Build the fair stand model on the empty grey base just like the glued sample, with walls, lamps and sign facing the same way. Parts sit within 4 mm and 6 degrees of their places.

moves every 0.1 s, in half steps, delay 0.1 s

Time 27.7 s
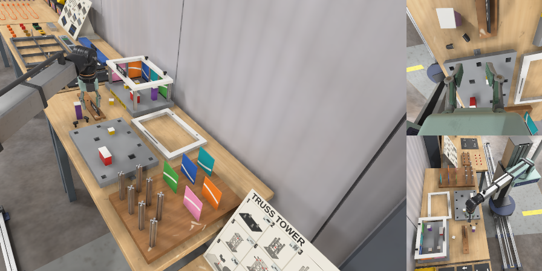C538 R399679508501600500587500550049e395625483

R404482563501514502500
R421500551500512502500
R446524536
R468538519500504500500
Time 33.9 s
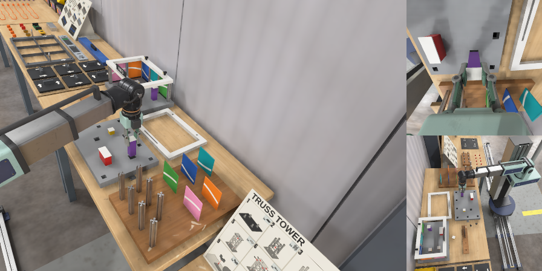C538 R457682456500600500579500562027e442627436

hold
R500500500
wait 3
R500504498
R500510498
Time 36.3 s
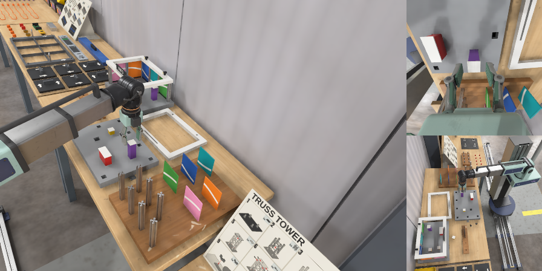C538 R456676458501600500579499561045e441621439

R454474602500512502500
R446488616500514500500
R443492622500514500500
R441494621500516500500
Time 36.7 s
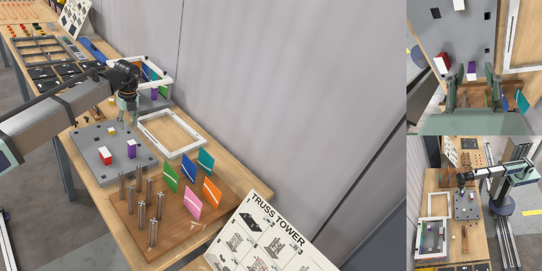C538 R449671473500600500583500556045e436618452

R443494620502516500500
R443494622502516500500
R443492622502514500500
R443492622500514500500
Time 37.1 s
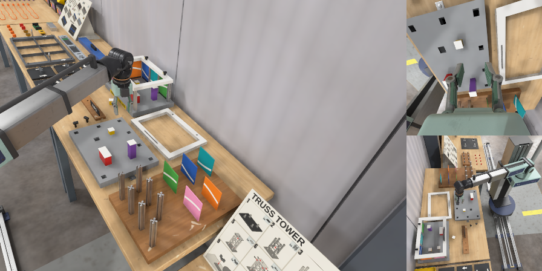C538 R439670494500600500588500548045e428617471

R443492620500516500500
R443492620500516500500
R443492622502516500500
R443492622502514500500
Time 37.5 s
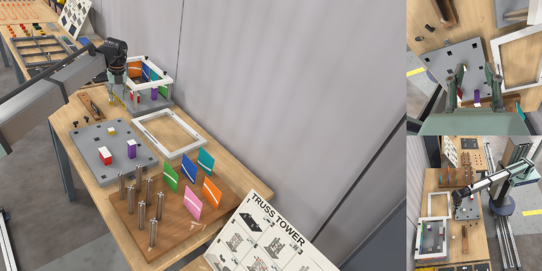C538 R429669515500600500592500539045e420615492

R443494622502514500500
R443494622500514500500
R443494620500516500500
R447498615500514500500
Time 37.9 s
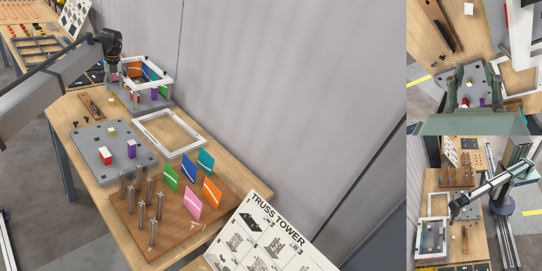C538 R419668536500600500595500531045e412614512

R452508603502514500500
R464538580
R477570552501506502500
R488602524
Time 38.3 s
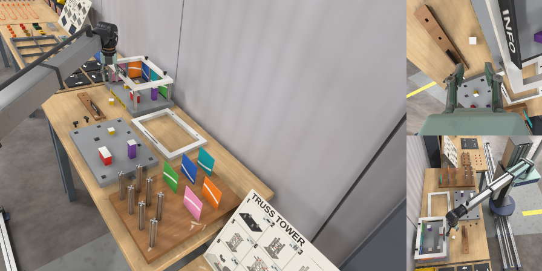C538 R410671555500600500597500523045e404618532

R494616509500502500500
R498612501
R500594500
R500564498
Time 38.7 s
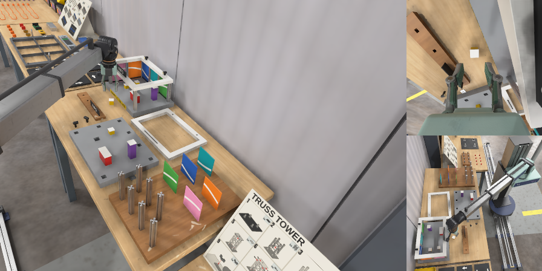C538 R409688557500600500598500522045e403632533

R500540498
R500518500
hold
hold
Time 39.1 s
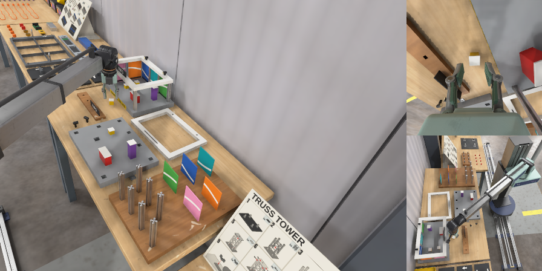C538 R409697557500600500598500522045e403640533

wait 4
R502510500512500503500
R502520500521502505500
R502524499521502505500
R500522498
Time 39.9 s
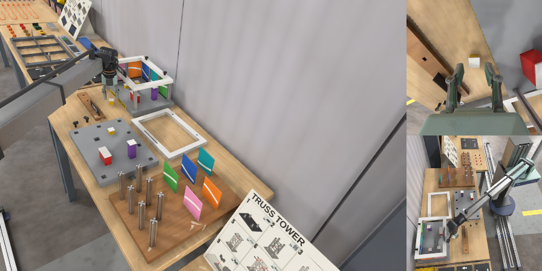C538 R409698557499600505598500522045e404641530

R500518500
R500514500
R500508500
hold
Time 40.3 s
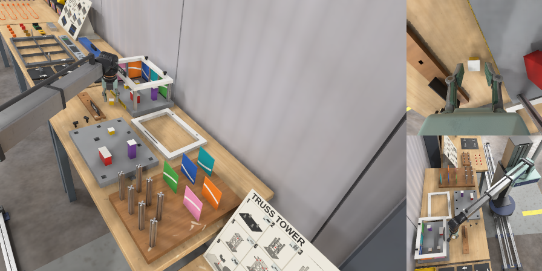C538 R409701557498599511598500521045e405645527

R500500500500500500470
hold
hold
hold
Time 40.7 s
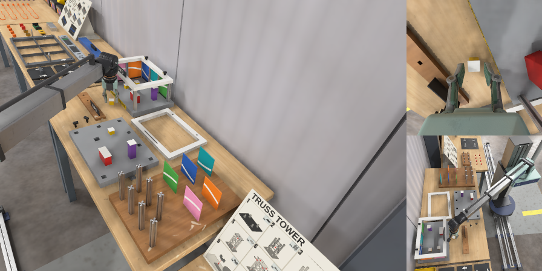C538 R409702557498599511598500521024e405645527

hold
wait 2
R500494500
R500488500
R500476500
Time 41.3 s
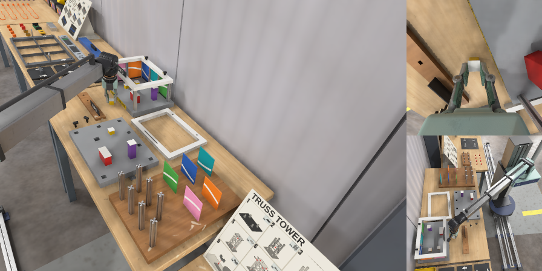C538 R409701557498599511598500521024e405645527

R500470500
R500468500
R500474500
R500482500
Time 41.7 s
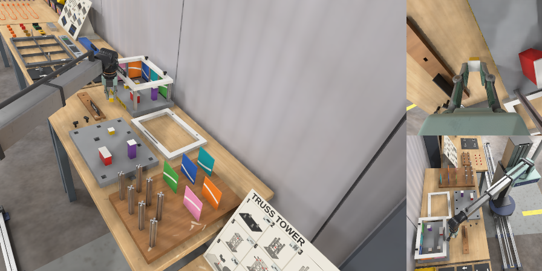C538 R409696557498599511598500521024e405641527

hold
hold
hold
R500466498
R500434492500498500500
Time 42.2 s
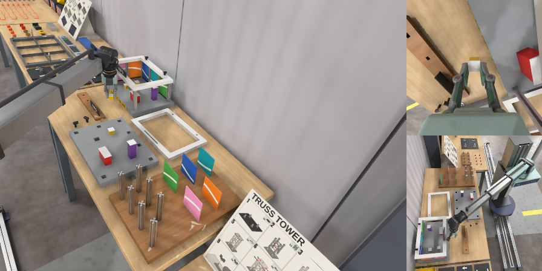C538 R409695557498599511598500521024e405638527

R503422472500494500500
R504438443500490500500
R508466411500486500500
R509488383500482500500
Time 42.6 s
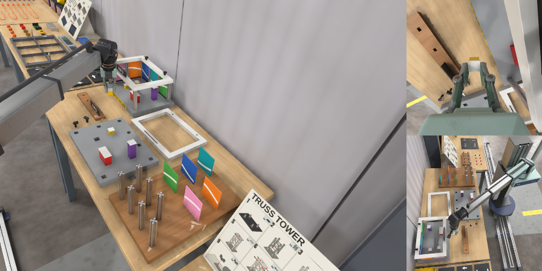C538 R410684553497599511597500524024e405629523

R511502367500480500500
R511506363498478500500
R509504364498478500500
R511504365498478500500
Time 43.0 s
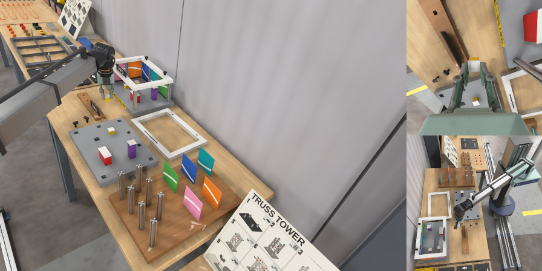C538 R412683529496599510593500536024e407628496

R511506363500478500500
R511506363500478500500
R511506363500480500500
R511506365498480501500
